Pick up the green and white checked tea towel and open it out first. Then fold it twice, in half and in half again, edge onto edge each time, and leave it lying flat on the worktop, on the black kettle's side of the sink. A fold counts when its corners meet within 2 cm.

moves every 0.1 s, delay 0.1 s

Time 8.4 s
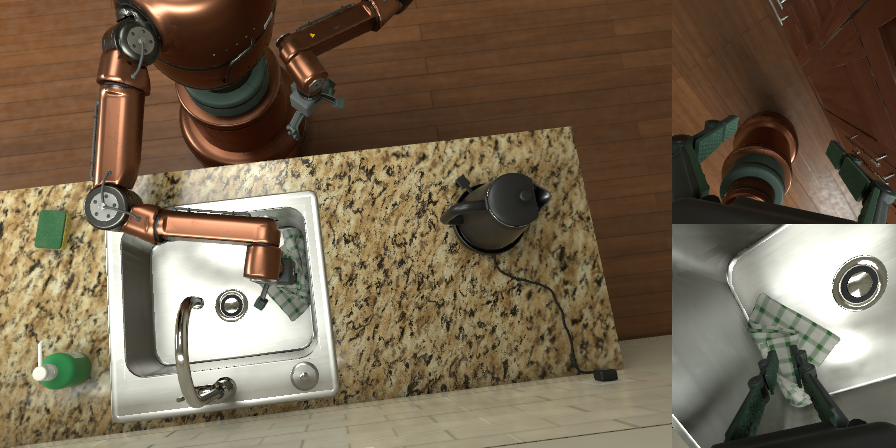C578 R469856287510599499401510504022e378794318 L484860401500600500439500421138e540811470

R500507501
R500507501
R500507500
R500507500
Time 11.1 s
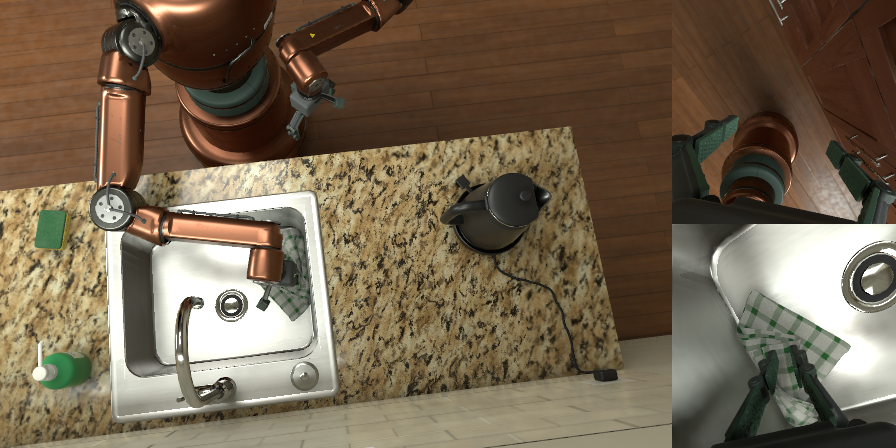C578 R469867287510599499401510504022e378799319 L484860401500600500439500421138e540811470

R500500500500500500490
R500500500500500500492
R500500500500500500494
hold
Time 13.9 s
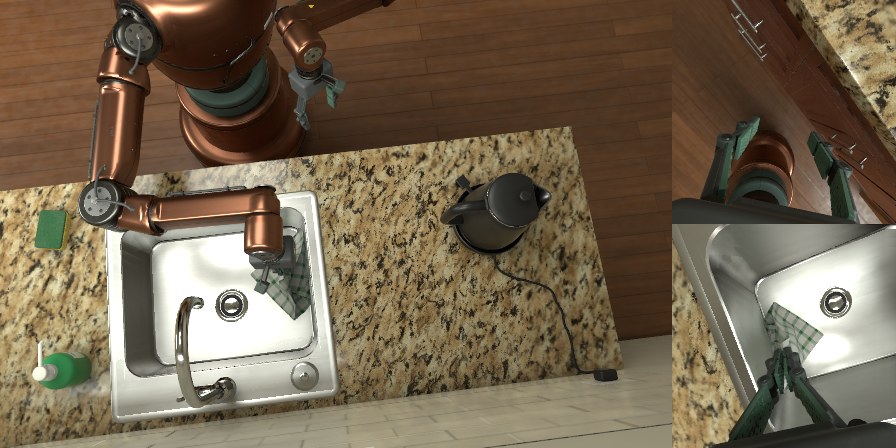C578 R470828290506599488400505494002e381782317 L489837396509598482428494431085e546786471

R503437506491495503500e507455503 L512453485489509494500
R507437506489496501500e505453505 L515460482488510493500
R511436506486497499500e507458505 L519465478487511493500
R513435507484498498500e508459507 L521469476486512492500
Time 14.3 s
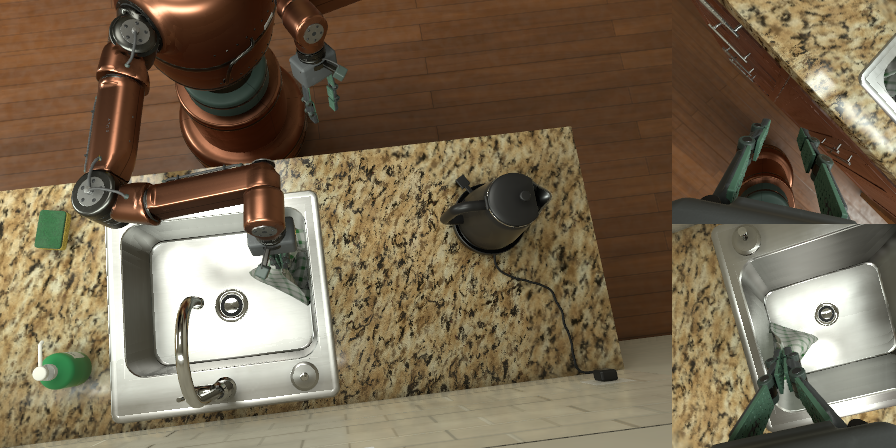C578 R471808292503598479401500488002e384768318 L493821391513594469421491440050e547778473

R512444506486498498500e508469506 L519475478488510493500
R507463504e505477505 L513484485492506495500
R503483502496499499500e502491502
Re500496501 L502498497498501499500
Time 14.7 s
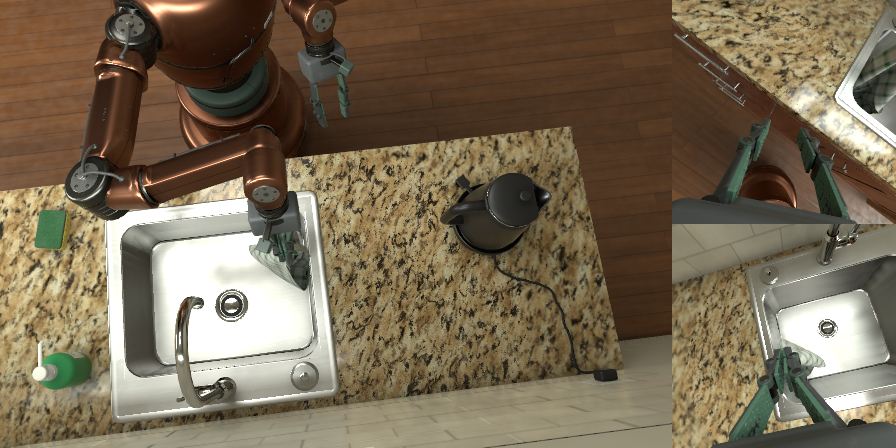C578 R475787294506593463401500485002e387756320 L500811384516587454413491452050e548776477

hold
hold
hold
hold
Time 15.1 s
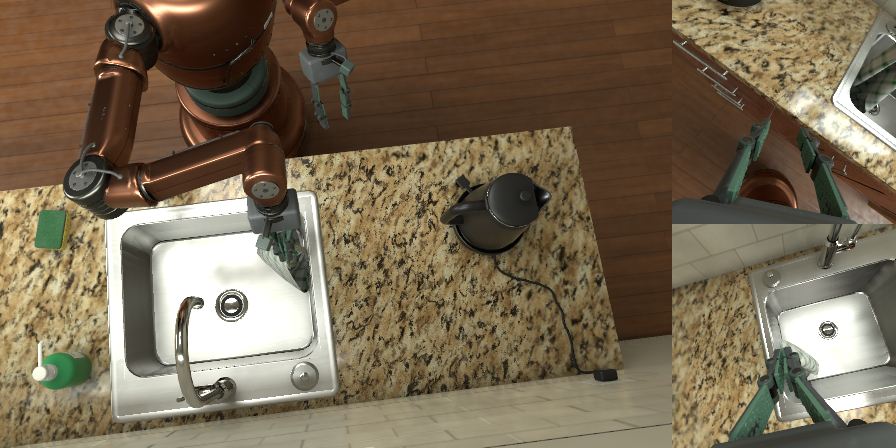C578 R475786294506592462401501485002e386755320 L500810383516586453412491453050e548777478

hold
hold
R504479503494499499500e502485504 L506490493496504498500
R508459504489499498500e506475507 L513481484491507495500
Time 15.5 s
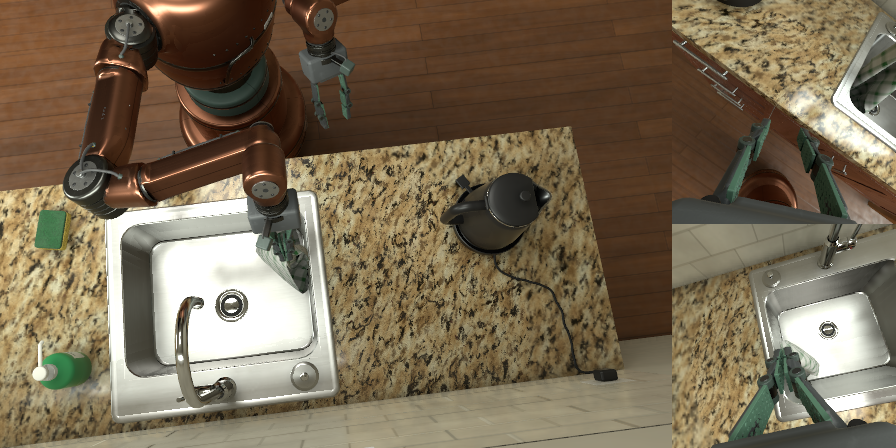C578 R475786294506592462401501485002e386755320 L500810383516586452412491453050e548777478

R512441506485498497500e507464511 L520473477487510493500
R514435508484498497500e510462513 L522470476486511492500
R514435507483498498500e511463514 L522470475486512492500
R514435506483498498500e511464515 L521470474485512492500
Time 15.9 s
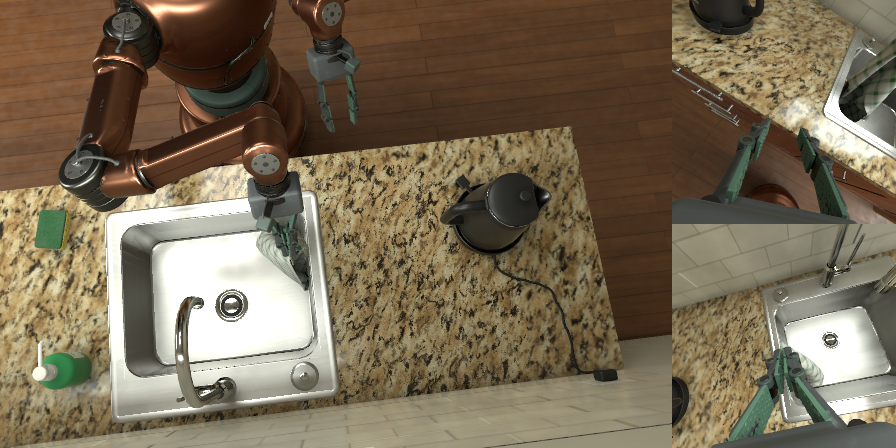C578 R478771295509586450401501483002e388746323 L505803377517580442408492462050e549777481

R513435506483498497500e510466515 L522470474485512492500
R513434507483497497500e509465517 L521470474485512492500
R513434507483497497500e509466518 L522470475485512492500
R514435507483498497500e512469518 L520471475485512492500
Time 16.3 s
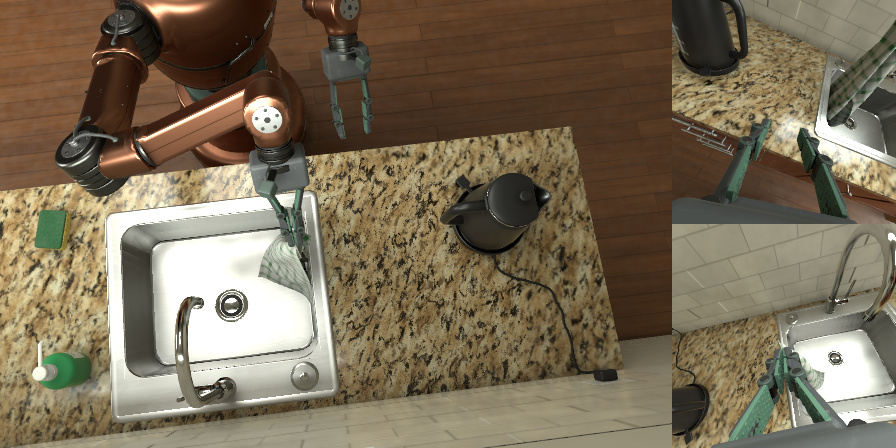C578 R483750297513575435402500481002e392735328 L513794368515568428403495476050e551778486

R519434509483498497500 L514480479487509494500
R524435512484498497500e523472520 L507489484489506496500
R527434513484498497500e525470524 L502497487491504498500
R528434514484499496500e525470526 L499500488491503499500
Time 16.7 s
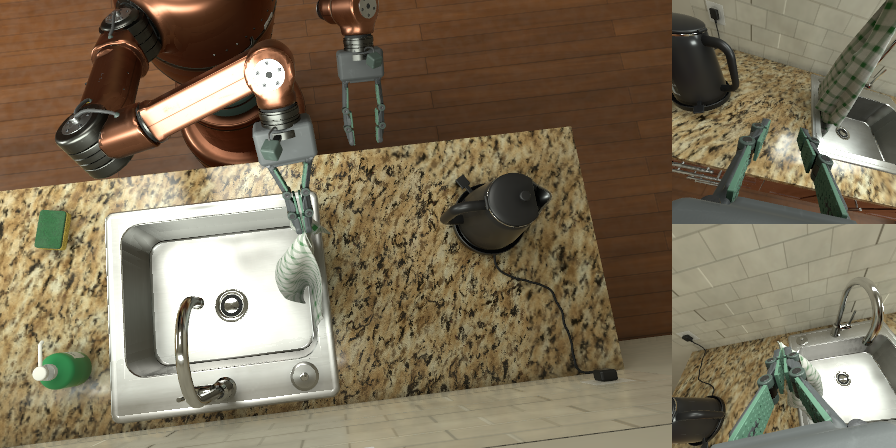C578 R488729300517562423402500478002e397725334 L518786361510556418401500487050e551781489

R528434515484499496500e527474526 L499501489491503500500
R528434515484499496500e528478525 L498501488491503500500
R528434514484498496500e529480526 L498501488492503500500
R529434514484498496500e529481527 L498501488492503499500
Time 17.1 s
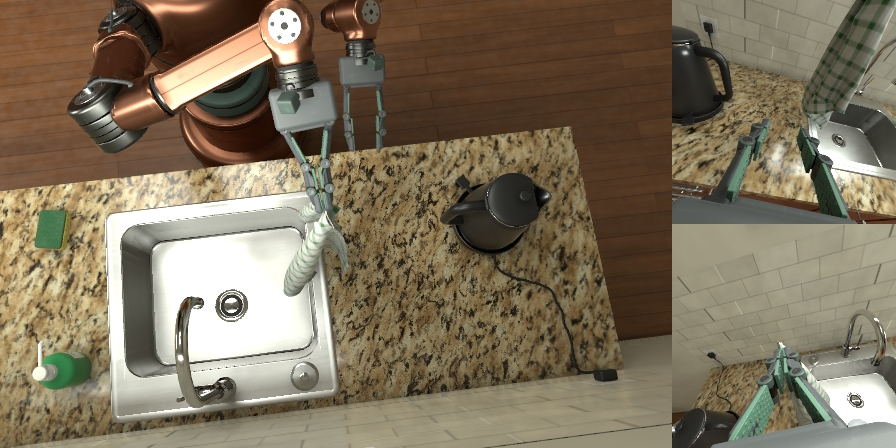C578 R497708304520548414403500477002e406716343 L518787357508548413400500491050e551787489

R529434514484498496500e529482529 L499501489492503499500
R528436514484499497500e529484530 L499501489492503499500
R523444513487499497500e525487527 L499501491493502500500
R516456510490500498500e521490523 L499500493
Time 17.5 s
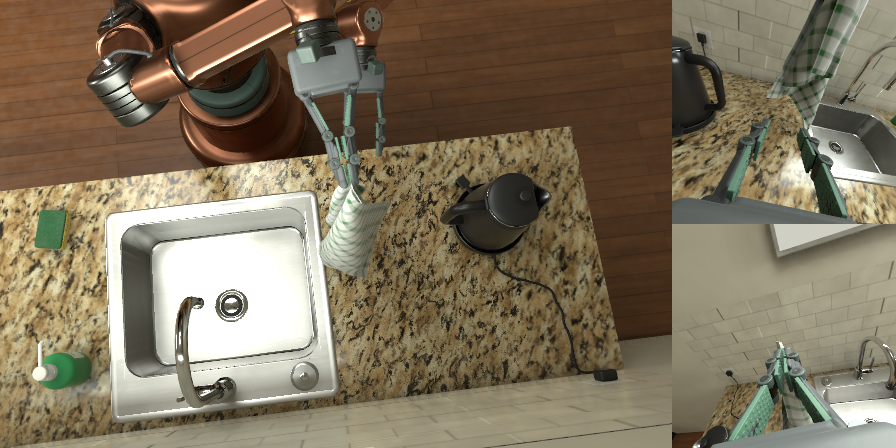C578 R507686309523532408403500476002e416710352 L518787353505540409400500494050e550793489

R511465508492501498500e518492521 L500500494497501500500
R509469506493502499500e517493520 L500499495498500500500
R509469507494502499500e518494521 L500500495498500500500
R510471507495502499500e518495522 L501500496498500500500
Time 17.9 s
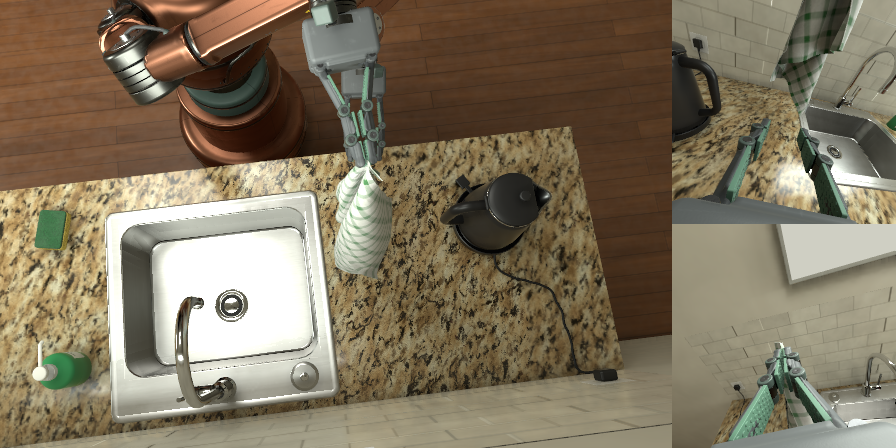C578 R512673312522522405403500477002e423707360 L517787351504536407400500496050e550797488

R506479506496501499500
hold
L499499500499500500500
R499499500 L499499500
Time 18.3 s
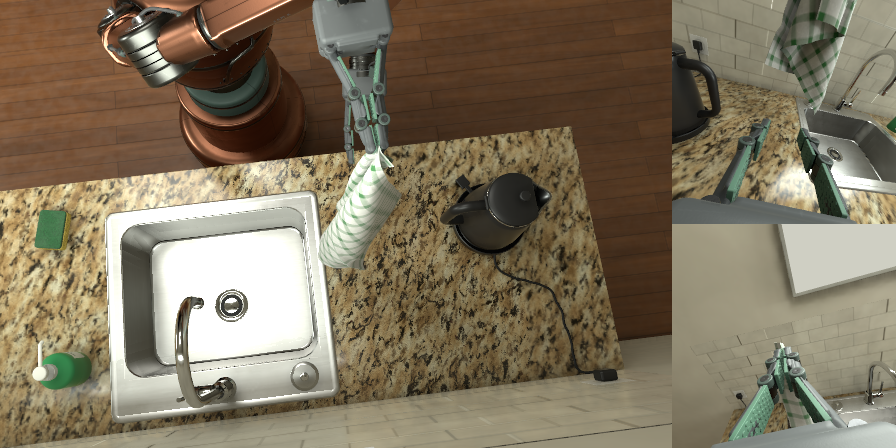C578 R514666314521518404402500479002e428705366 L518787350504535406400500496050e549798487

hold
hold
hold
hold
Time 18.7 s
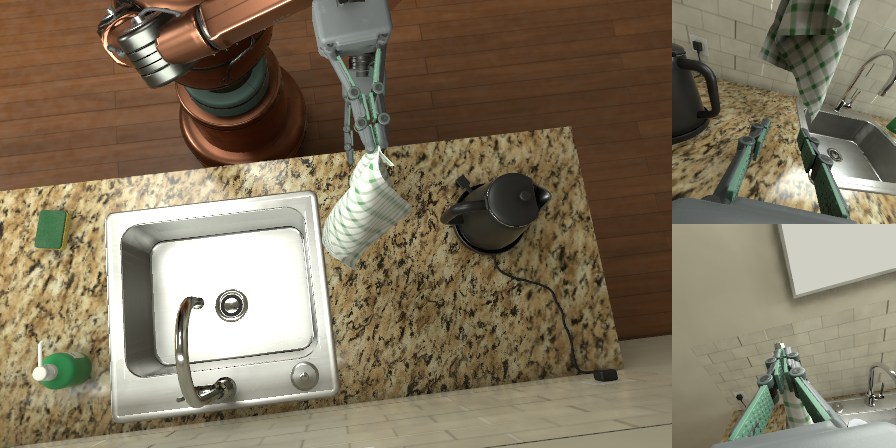C578 R514665314521517404402500479002e428705366 L518787350504534406400500496050e549798487

hold
hold
hold
hold
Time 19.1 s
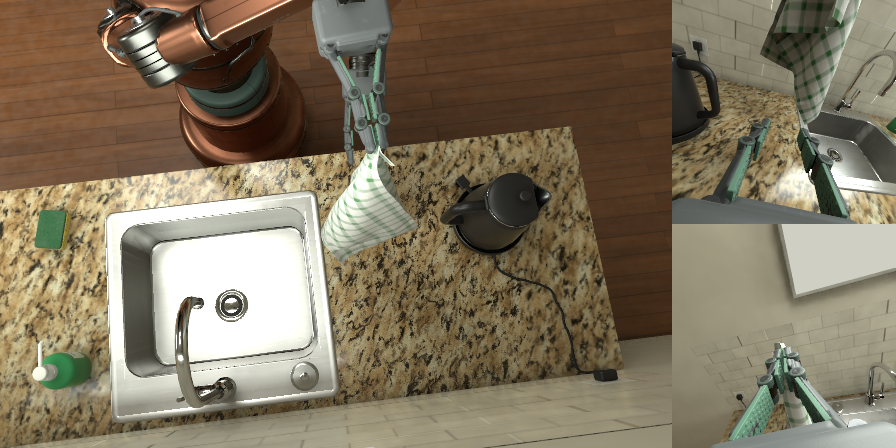C578 R514666314521517404402500479002e428705366 L518787350504534406400500496050e549798487

hold
hold
hold
hold
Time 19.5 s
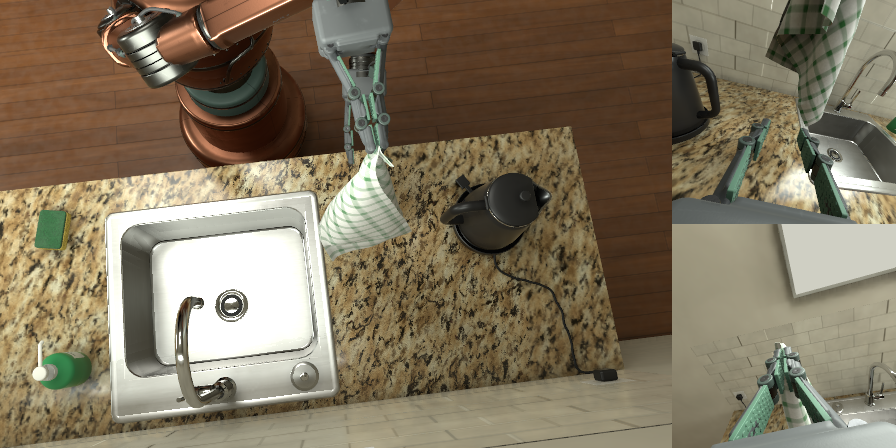C578 R514666314521517404402500479002e428705366 L518787350504534406400500496050e549798487

hold
hold
hold
hold
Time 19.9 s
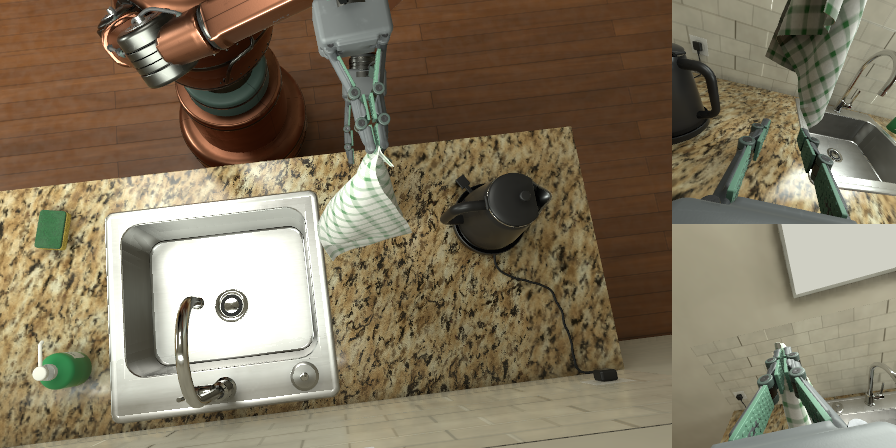C578 R514666314521517404402500479002e428705366 L518787350504534406400500496050e549798487

hold
hold
hold
hold
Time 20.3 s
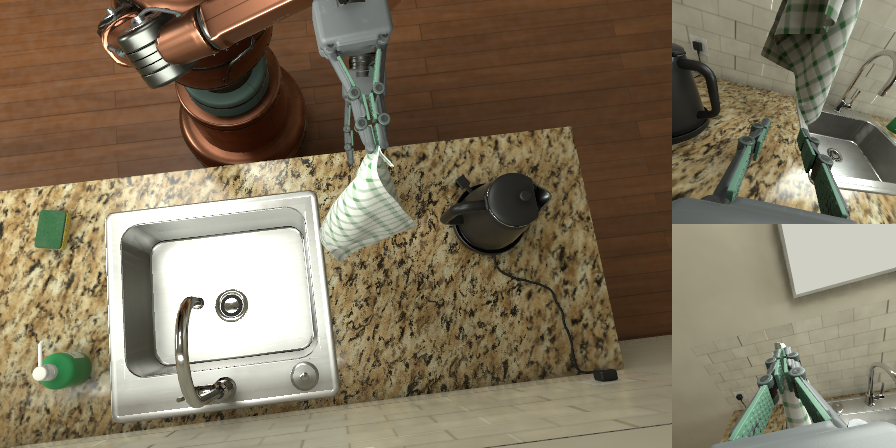C578 R514666314521517404402500479002e428705366 L518787350504534406400500496050e549798487

hold
hold
hold
hold
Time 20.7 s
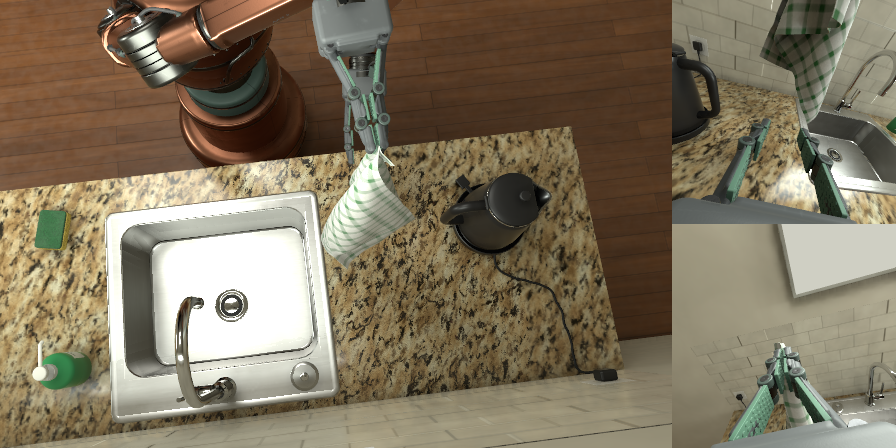C578 R514666314521517404402500479002e428705366 L518787350504534406400500496050e549798487

hold
hold
hold
hold
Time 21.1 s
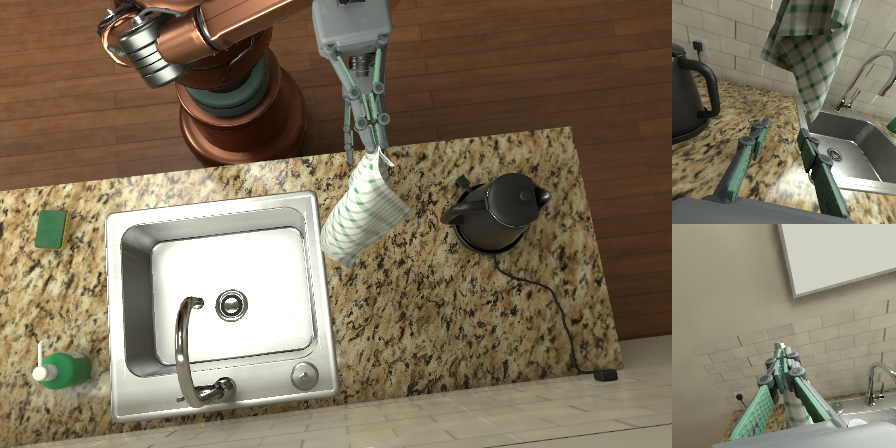C578 R514666314521517404402500479002e428705366 L518787350504534406400500496050e549798487

hold
hold
hold
hold
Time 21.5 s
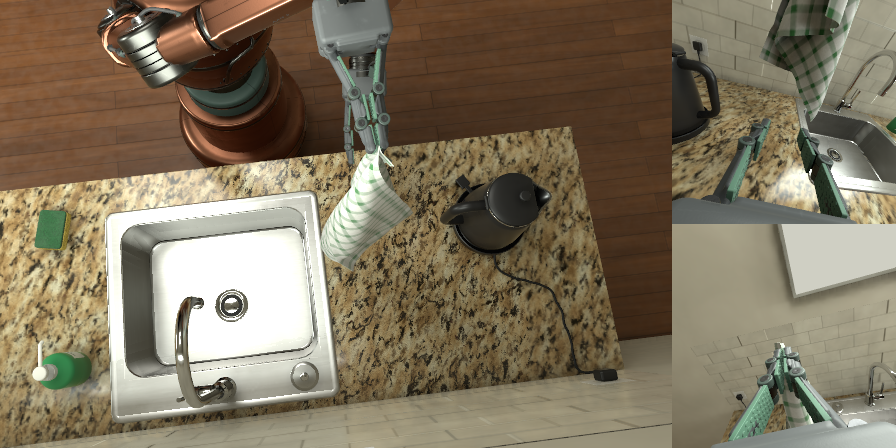C578 R514666314521517404402500479002e428705366 L518787350504534406400500496050e549798487

hold
hold
hold
hold
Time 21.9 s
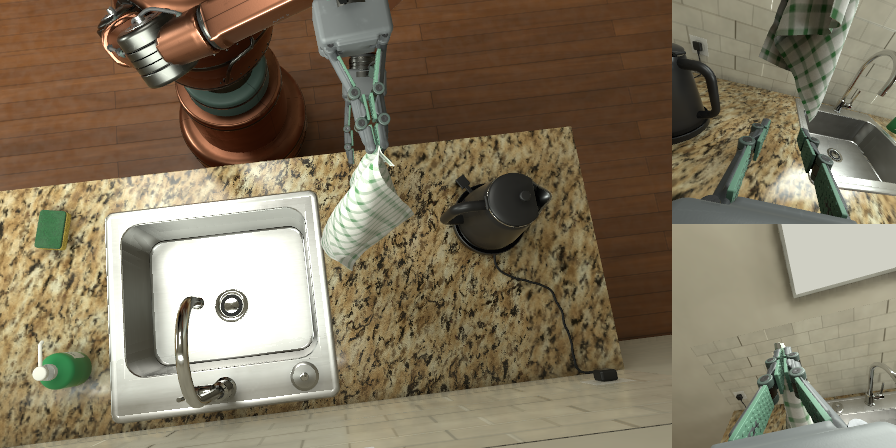C578 R514666314521517404402500479002e428705366 L518787350504534406400500496050e549798487

hold
hold
hold
hold
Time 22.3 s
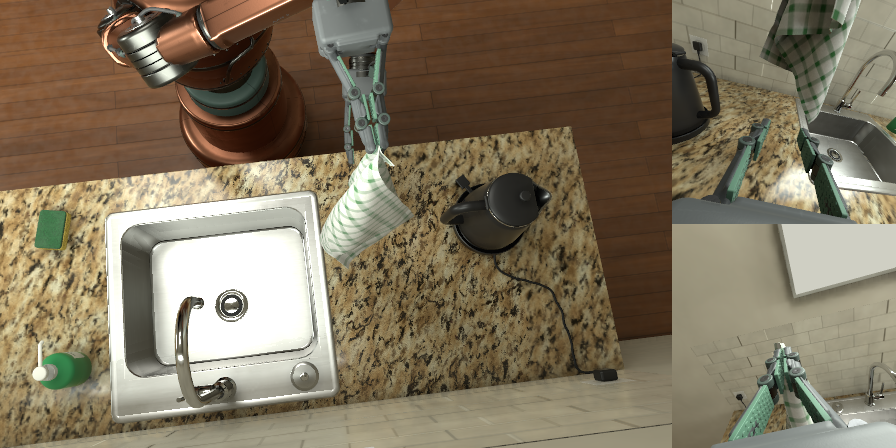C578 R514666314521517404402500479002e428705366 L518787350504534406400500496050e549798487

hold
hold
hold
hold
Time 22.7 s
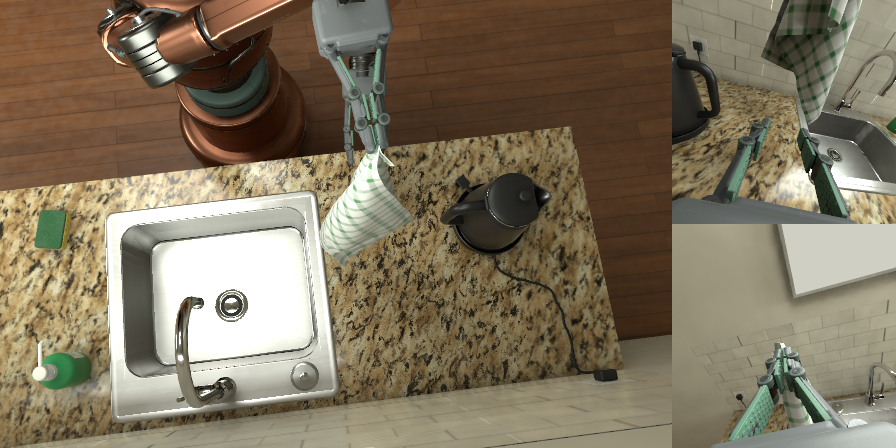C578 R514666314521517404402500479002e428705366 L518787350504534406400500496050e549798487

hold
hold
hold
hold
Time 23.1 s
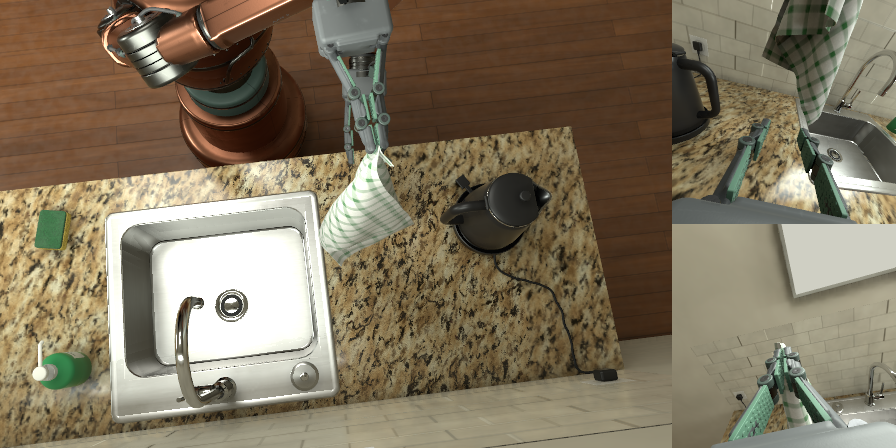C578 R514666314521517404402500479002e428705366 L518787350504534406400500496050e549798487

hold
R500500501500498500500 L499500500
R500500501500496500500 L498501499
R500500502500493500500 L496503498499501500500
R500499503500491499500 L494504498497501500500
R500499504500487499500 L493506497496501500500
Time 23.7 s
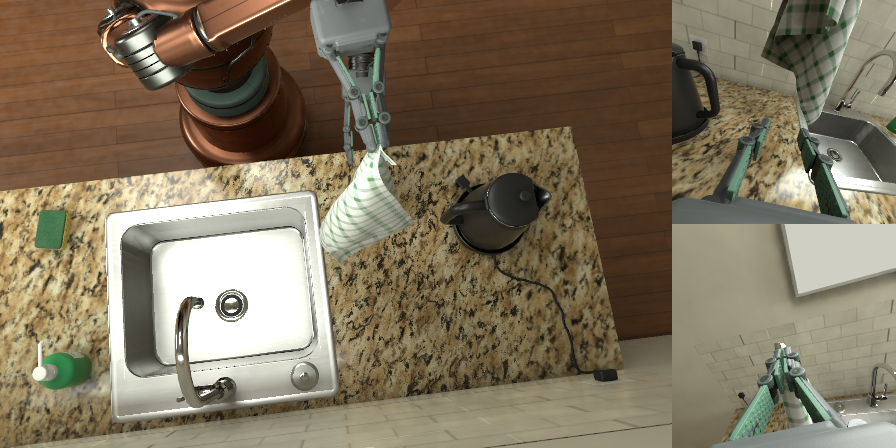C578 R514666314524517405403500475002e426705365 L517788350504534406400500496050e549799487

R500499506500485500500 L492507497496501500500
R500499506500482500500 L491509496495501500500
R500500506501480500500 L489509495495502499500
R501500507501478500500e465506476 L489511495494502500500
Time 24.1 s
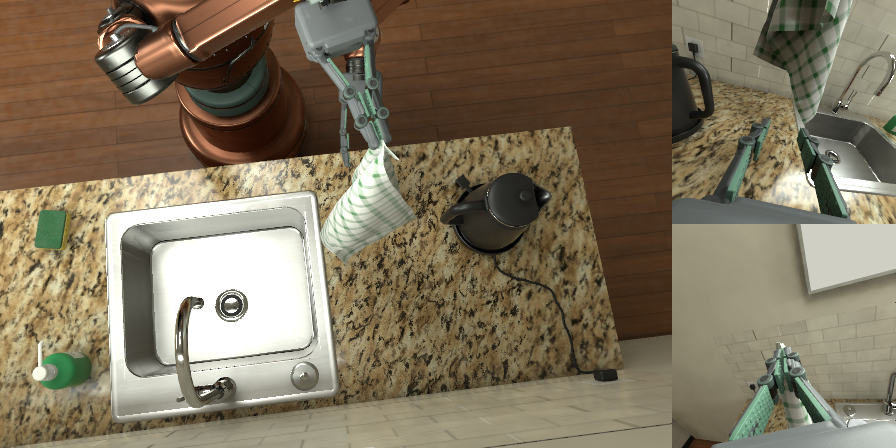C578 R515666316538517409408500461002e418706358 L515790348503530405400500497050e547804486

R501500507500477500500 L489510494494502500500
R501499508500477500500 L488511494494502500500
R501499507500477500500 L488510495494502500500
R501500507500477500500 L488511495494502500500
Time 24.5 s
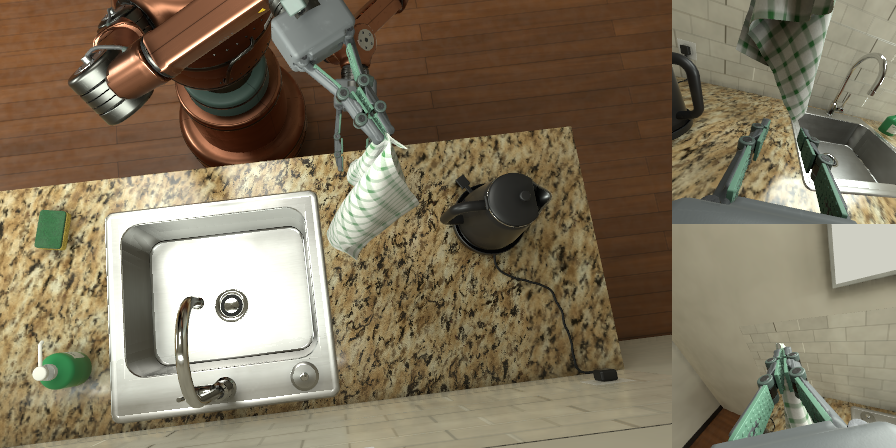C578 R515666318559517421420500440002e407708350 L512793347501523403400500499050e545812486

R502500506500478500500 L489511495494501500500
R501499506500480500500 L489510495495501500500
R501499506500481500500 L490509496495501500500
R501499505500484500500 L492507497496501500500
